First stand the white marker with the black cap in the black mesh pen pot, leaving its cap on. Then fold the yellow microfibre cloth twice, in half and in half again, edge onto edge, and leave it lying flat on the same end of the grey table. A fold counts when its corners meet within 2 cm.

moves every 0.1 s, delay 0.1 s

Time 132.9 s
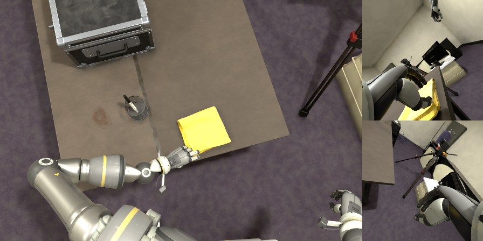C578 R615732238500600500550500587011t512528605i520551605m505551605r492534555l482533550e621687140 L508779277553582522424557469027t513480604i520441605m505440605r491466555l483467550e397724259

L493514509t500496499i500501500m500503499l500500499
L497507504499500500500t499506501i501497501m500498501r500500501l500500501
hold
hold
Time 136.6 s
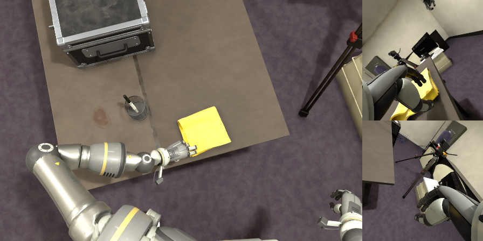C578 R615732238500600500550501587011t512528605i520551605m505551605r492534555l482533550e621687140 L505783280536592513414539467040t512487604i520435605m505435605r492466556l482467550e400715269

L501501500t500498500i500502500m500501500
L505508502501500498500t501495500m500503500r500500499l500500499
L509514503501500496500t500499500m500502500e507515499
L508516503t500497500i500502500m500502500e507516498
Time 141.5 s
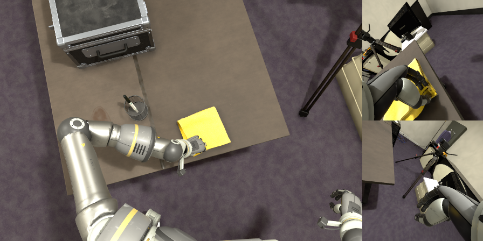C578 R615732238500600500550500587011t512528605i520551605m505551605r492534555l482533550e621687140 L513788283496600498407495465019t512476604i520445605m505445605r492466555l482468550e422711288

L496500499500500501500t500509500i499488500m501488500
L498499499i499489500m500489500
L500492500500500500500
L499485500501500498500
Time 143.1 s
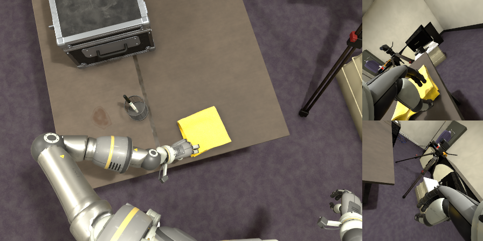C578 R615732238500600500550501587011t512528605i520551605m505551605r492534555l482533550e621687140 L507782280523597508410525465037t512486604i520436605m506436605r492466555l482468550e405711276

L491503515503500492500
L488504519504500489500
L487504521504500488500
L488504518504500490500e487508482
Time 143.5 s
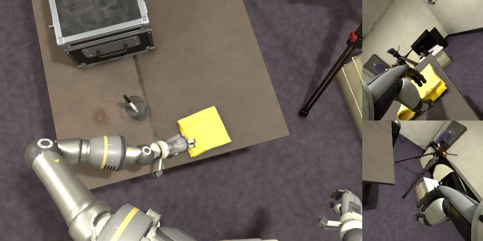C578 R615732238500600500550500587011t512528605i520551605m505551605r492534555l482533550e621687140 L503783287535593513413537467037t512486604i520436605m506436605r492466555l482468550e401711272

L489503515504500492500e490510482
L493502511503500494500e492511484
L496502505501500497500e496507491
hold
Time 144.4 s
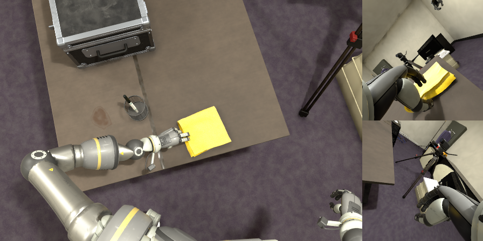C578 R615732238500600500550500587011t512528605i520551605m505551605r492534555l482533550e621687140 L499784293545588517418548469037t512486604i520436605m506436605r492466555l482468550e396716264

L508512513
L506511506t500499500i500502500m500501500
L504506502501500499500i500501500
L502503501501500497500t501493499i499504499m500503499r500500499
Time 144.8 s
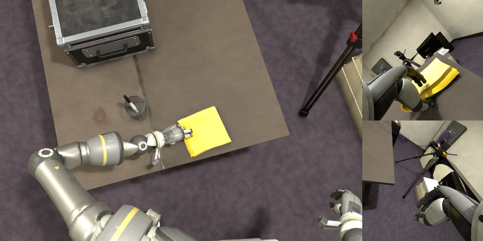C578 R615732238500600500550501587011t512528605i520551605m505551605r492534555l482533550e621687140 L502789297543589516417546468037t512486604i520436605m506436605r492466555l482468550e399720266

L507500498501502495500t502483496i499509498m499508498r500500498l500500498
L505500499502501495500t503473492i499514497m499513496r500500497e500540458
L499500501t502476492i499513497m499512497l501500498e501537457
L496500502499499502500t501483494i499511498m500510498r500500498l501499498e502525470
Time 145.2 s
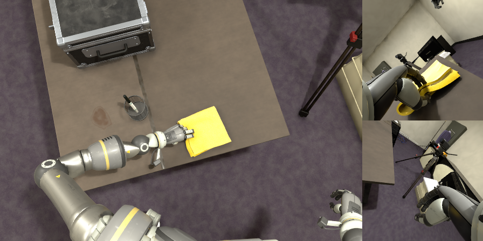C578 R615732238500600500550501587011t512528605i520551605m505551605r492534555l482533550e621687140 L505789297549586517419552471013t514470601i519445604m505444603r492466554l482468548e400731255

L501497503498499506500t501488495i499509498m500508498r500500498e506518483
L503497503497499510500t501486494i499511497m500509497r500500498l500500498
L501497503498499509500t501488495i499510497m500508498r500500498l500500498
Lt500493498i500507498m500505499r500500498
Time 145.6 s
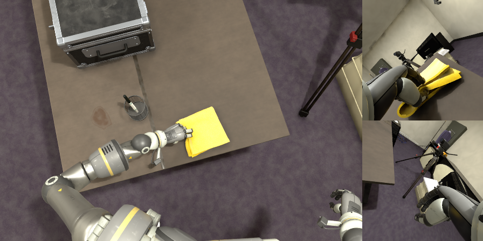C578 R615732238500600500550501587011t512528605i520551605m505551605r492534555l482533550e621687140 L504789298542590515416544469003t514465601i519449604m505449602r492466551l483467546e402741245

Lt499497500i500505499m500503500r500500498l500500498
Lt499499500i500504499m500502500r500500498l500499498
Lt499501501i500502500m500501500r499499498
Lt499502501r499499499l500499500
Lt500494499i499505499m500504499r499499501l500500501
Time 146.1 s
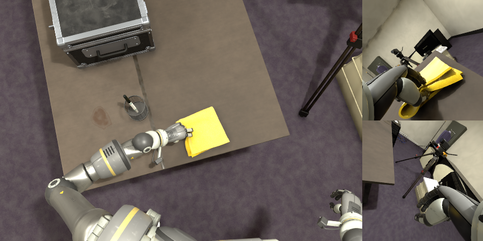C578 R615732238500600500550500587011t512528605i520551605m505551605r492534555l482533550e621687140 L504788298538591515415541468005t514467602i520449604m505449604r492466548l482466543e403742244

Lt501484494i498510497m500508497r500499501l500500501
Lt502477489i498513495m499512495r500499500
Lt502477489i498513495r500499499l500499499
L505492501499500501500i498513495m499512495
L511479504r500499499e514516493
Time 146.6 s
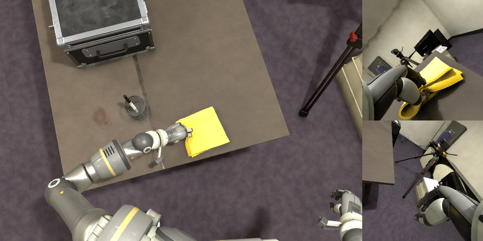C578 R615732238500600500550501587011t512528605i520551605m505551605r492534555l482533550e621687140 L504788298538591515415541468003t514467603i520451605m504452604r491465548l482466544e403742245

L518468506499500502500t502477488i498514494e526526489
L521464507499500503500t502476488m501512494e536530492
L525464509499500504500i497515494r500500499e546530499
L528467511499500504500e555529506
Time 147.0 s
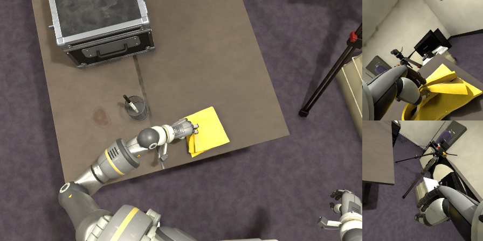C578 R615731238500600500550500587011t512528605i520551605m505551605r492534555l482533550e621687140 L511777300536592513413538467002t515467603i521451605m504453604r492464548l482465543e413751242

L532470512498500505500e563525511
L535474512498500505500t501475487e566517515
L539479513498500505500e558506522
L541485514498500505500i498516494
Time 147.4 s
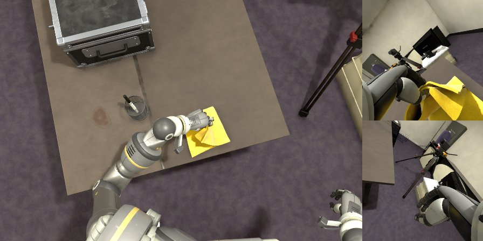C578 R615732238500600500550500587011t512528605i520551605m505551605r492534555l482533550e621687140 L524764305530595511411532466002t515467603i519451605m506453604r492464547l482465543e438762246

L537490514499500504500
L530494511499500503500m498512494
L519497506t501474487
L508499502500500501500t501473487m497513494
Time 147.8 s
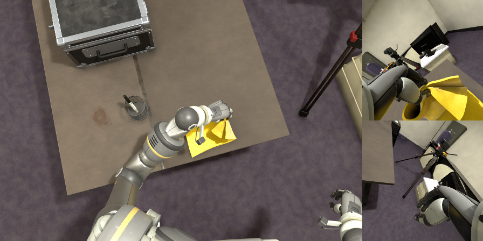C578 R615732238500600500550501587011t512528605i520551605m505551605r492534555l482533550e621687140 L539759311524597508409525466002t516467603i522453605m507453604r492464547l482465543e455760256

L501500500
L500499500m498513493
Lt501473486
hold
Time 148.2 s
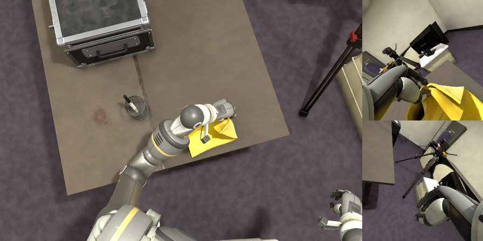C578 R615732238500600500550501587011t512528605i520551605m505551605r492534555l482533550e621687140 L541759311523597508409524466000t516467604i523453606m502457603r492464547l482465543e457759257

hold
hold
hold
hold
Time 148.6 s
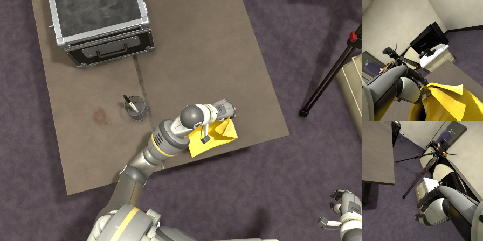C578 R615732238500600500550501587011t512528605i520551605m505551605r492534555l482533550e621687140 L541759311523597508409524466000t517467604i523452606m503457603r492464547l482465543e457759257

hold
hold
hold
hold
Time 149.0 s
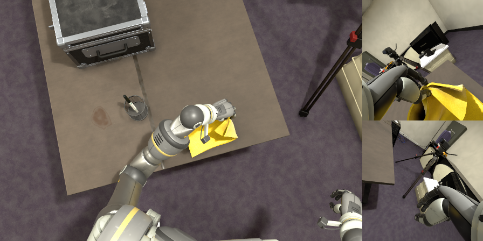C578 R615732238500600500550501587011t512528605i520551605m505551605r492534555l482533550e621687140 L541759311523597508409524466000t517467604i523452606m503457603r492464547l482465543e457759257

hold
hold
hold
hold
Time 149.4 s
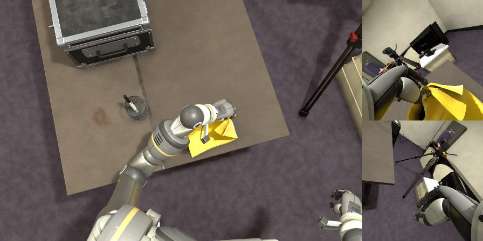C578 R615732238500600500550501587011t512528605i520551605m505551605r492534555l482533550e621687140 L541759311523597508409524466000t517467604i523452606m503457603r492464547l482465543e457759257

hold
hold
hold
hold
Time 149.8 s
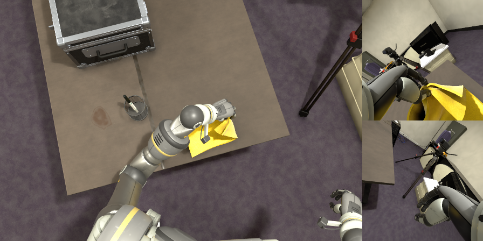C578 R615732238500600500550501587011t512528605i520551605m505551605r492534555l482533550e621687140 L541759311523597508409524466000t517467604i523452606m503457603r492464547l482465543e457759257

hold
hold
hold
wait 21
L486504494501500499500
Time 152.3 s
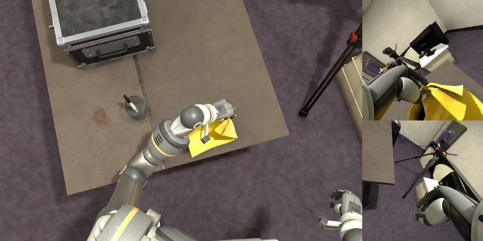C578 R615732238500600500550501587011t512528605i520551605m505551605r492534555l482533550e621687140 L541759311523597508409524466000t517467604i523452606m503457603r492464547l482465543e457759257

L472508488501500498500
L463513484501500497500
L462515484501500496500
L462520484501500495500t500473486
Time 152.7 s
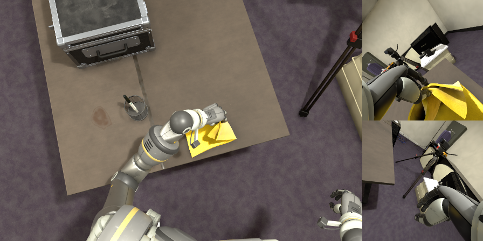C578 R615732238500600500550501587011t512528605i520551605m505551605r492534555l482533550e621687140 L531762307526596510410527466000t517467604i523452606m503457603r492464547l482465543e448762250

L464523485502500494500i494516493
L470523487502500495500e465499468
L478518490502500496500
L488510495
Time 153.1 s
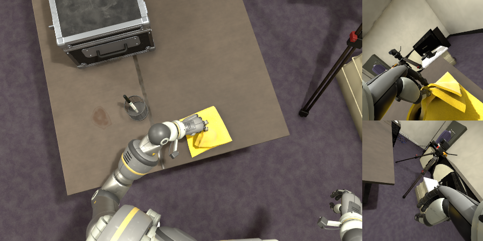C578 R615732238500600500550501587011t512528605i520551605m505551605r492534555l482533550e621687140 L518770301532594512412534467000t516467604i522452606m503457603r492464547l482465543e432763235

L496504498
hold
hold
hold
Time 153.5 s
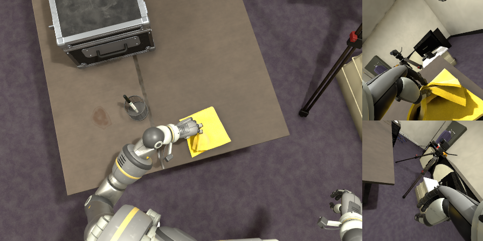C578 R615732238500600500550500587011t512528605i520551605m505551605r492534555l482533550e621687140 L514773299535593513413537467000t516467604i521451606m503457603r492464547l482465543e428762232

hold
hold
L501500500
hold
hold
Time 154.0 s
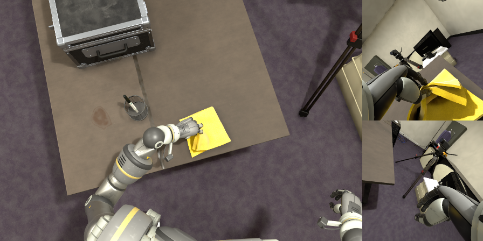C578 R615732238500600500550501587011t512528605i520551605m505551605r492534555l482533550e621687140 L514773299534593513413537467000t516467604i521451606m503457603r492464547l482465543e428762232

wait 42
L500500499
L499502496497501499500
L498504492494502499500
L497506491493503499500
L496509491493503499500
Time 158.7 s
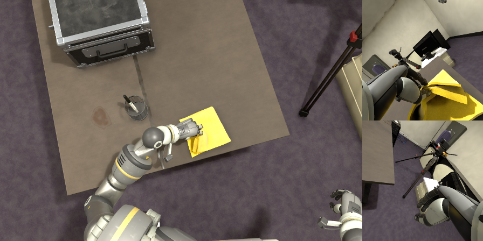C578 R615732238500600500550501587011t512528605i520551605m505551605r492534555l482533550e621687140 L514774297535593509413536467000t516467604i521451606m503457603r492464547l482465543e428762232

L496513493493502500500
L497514496494502501500
L498509498496501501500
hold
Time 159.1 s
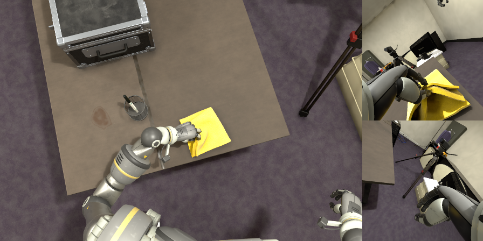C578 R615732238500600500550501587011t512528605i520551605m505551605r492534555l482533550e621687140 L512779294536593498412533467000t516467604i521451606m503457603r492464547l482465543e426762231

hold
L500500500t501473486
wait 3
L500500500501500500500
L500501500504499502500
L500501500507497503500
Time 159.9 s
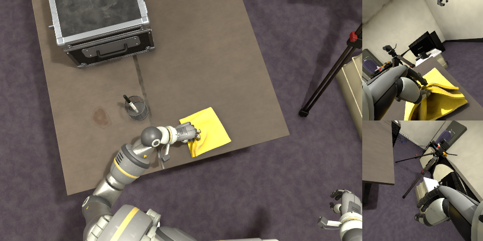C578 R615732238500600500550501587011t512528605i520551605m505551605r492534555l482533550e621687140 L512780294535594497412532466000t516467604i521451606m503457603r492464547l482465543e426762231

L500501500509497503500
L500502500510497503500
L500502500510496504500
L500502500510496504500
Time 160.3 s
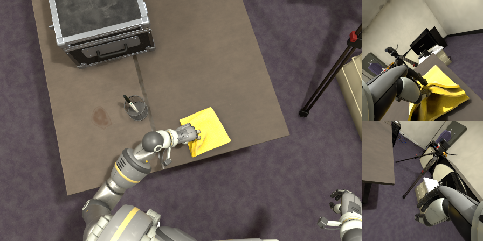C578 R615732238500600500550501587011t512528605i520551605m505551605r492534555l482533550e621687140 L512780294531595510411533467000t516467604i521451606m503457603r492464547l482465543e427763227

L500503501510496504500
L499505502510496504500
L498505503510496504500
L497506503509497503500e507503484
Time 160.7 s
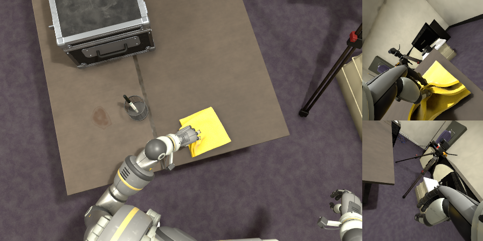C578 R615732238500600500550501587011t512528605i520551605m505551605r492534555l482533550e621687140 L511782296524594525412532466000t516467604i521451606m503457603r492464547l482465543e429764222

L495509504506498502500e508503486
L494512506e504501493
L495509505e500500499
hold
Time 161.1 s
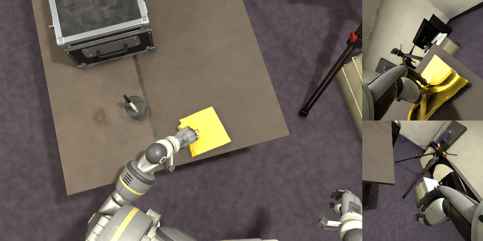C578 R615732238500600500550501587011t512528605i520551605m505551605r492534555l482533550e621687140 L509785298520592534412532466000t516467604i521451606m503457603r492464547l482465543e431765217

hold
hold
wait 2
L506486504496502500500
L513471509492503500500
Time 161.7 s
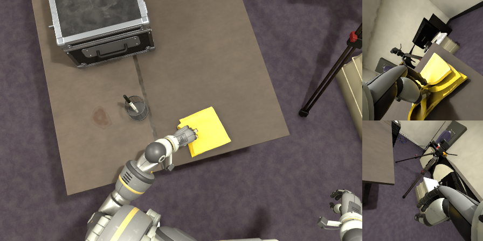C578 R615732238500600500550500587011t512528605i520551605m505551605r492534555l482533550e621687140 L509786298520592534412532466000t516467604i521451606m503457603r492464547l482465543e431765217

L521462514490503502500
L528462515488502504500e532500553
L534464517488502506500
L538469519489502508500
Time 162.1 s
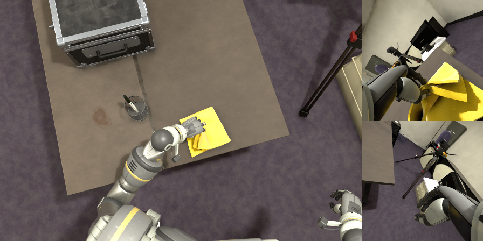C578 R615732238500600500550500587011t512528605i520551605m505551605r492534555l482533550e621687140 L517772303519596520410525466000t516467604i521452606m503457603r492464547l482465543e440766233

L543476519490501509500
L546483520491500510500
L548492519492500511500e545474545
L548499519493500512500e538468544
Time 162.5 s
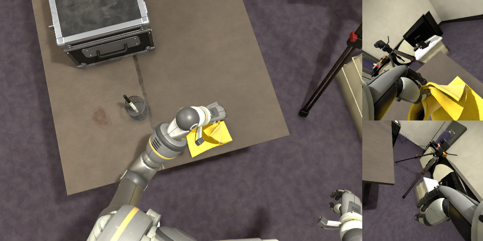C578 R615732238500600500550500587011t512528605i520551605m505551605r492534555l482533550e621687140 L534762310507600505407508465000t516467604i521452606m503457603r492464547l482465543e461760255

L546510520494500513500e534465539
L543519518495500513500e537467529
L532523513496500510500e530475518
L521522508497500507500e519483511
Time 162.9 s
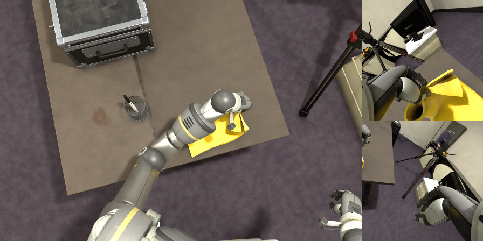C578 R615732238500600500550500587011t512528605i520551605m505551605r492534555l482533550e621687140 L553765318487599495407487465000t516467604i521452606m503458603r492464547l482465543e477746272

L510514504e508491506
hold
hold
hold
